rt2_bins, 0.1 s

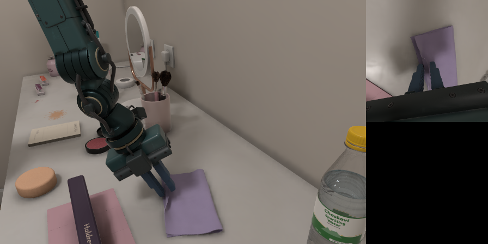R 404 -246 24, 40 -14 -90, 86 -29 43, 14. Camera 264 -644 374, 38 81 -44, 89 -45 -5

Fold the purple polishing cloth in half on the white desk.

0 126 130 136 130 130 128 195
